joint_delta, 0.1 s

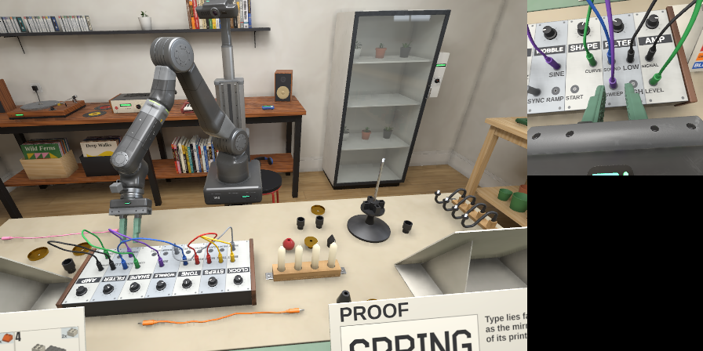R joints 37 40 91 61 27 -88, 521 -289 103, 67 0 -74, 1 -100 0, 26. Torso joints 455. Base. Camera 1167 92 668, -87 4 -49, 5 100 -2

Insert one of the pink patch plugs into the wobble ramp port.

R501464515388501632500 B500500500
